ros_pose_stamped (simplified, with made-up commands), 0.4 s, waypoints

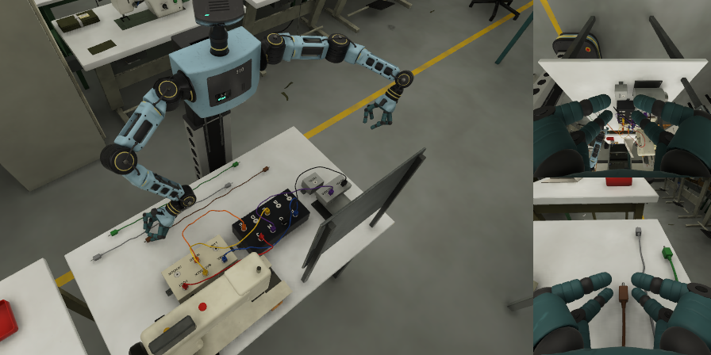R 275 -523 55, -1 -87 -50, -100 1 0, 20, tips 19 -19 109, 19 18 108, -19 21 131, -19 -21 131. L 480 486 254, 0 -50 -87, 100 -1 1, 24, tips 19 20 109, 19 -20 109, -19 -21 131, -19 21 131. Base. Camera 954 -541 1306, -41 38 -83, 61 79 6
right_pose: {position: {x: 0.2746, y: -0.5229, z: 0.0549}, orientation: {x: 0.610, y: -0.615, z: 0.353, w: 0.354}}
right_gripper: {position: 0.0202}
right_thumb: {thumb_x: 0.0186, thumb_y: -0.0188, thumb_z: 0.1088}
right_index: {index_x: 0.0186, index_y: 0.0176, index_z: 0.1077}
right_middle: {middle_x: -0.0186, middle_y: 0.0212, middle_z: 0.1313}
right_ring: {ring_x: -0.0186, ring_y: -0.0210, ring_z: 0.1307}
left_pose: {position: {x: 0.4797, y: 0.4865, z: 0.2538}, orientation: {x: 0.687, y: 0.679, z: -0.181, w: 0.185}}
left_gripper: {position: 0.0238}
left_thumb: {thumb_x: 0.0186, thumb_y: 0.0200, thumb_z: 0.1092}
left_index: {index_x: 0.0186, index_y: -0.0201, index_z: 0.1093}
left_middle: {middle_x: -0.0186, middle_y: -0.0213, middle_z: 0.1309}
left_ring: {ring_x: -0.0186, ring_y: 0.0215, ring_z: 0.1306}
base: {forward: 0.0000, left: 0.0000, turn_left: 0.000}

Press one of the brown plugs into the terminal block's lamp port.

right_pose: {position: {x: 0.2719, y: -0.5274, z: 0.0464}, orientation: {x: 0.610, y: -0.615, z: 0.352, w: 0.354}}
right_gripper: {position: 0.0207}
right_index: {index_x: 0.0186, index_y: 0.0175, index_z: 0.1085}
right_middle: {middle_x: -0.0186, middle_y: 0.0212, middle_z: 0.1314}
right_ring: {ring_x: -0.0186, ring_y: -0.0217, ring_z: 0.1302}
left_pose: {position: {x: 0.4797, y: 0.4865, z: 0.2537}, orientation: {x: 0.687, y: 0.679, z: -0.181, w: 0.184}}
left_gripper: {position: 0.0234}
left_index: {index_x: 0.0186, index_y: -0.0197, index_z: 0.1093}
left_middle: {middle_x: -0.0186, middle_y: -0.0213, middle_z: 0.1302}
left_ring: {ring_x: -0.0186, ring_y: 0.0217, ring_z: 0.1303}
base: {forward: -0.0001, left: 0.0000, turn_left: 0.000}
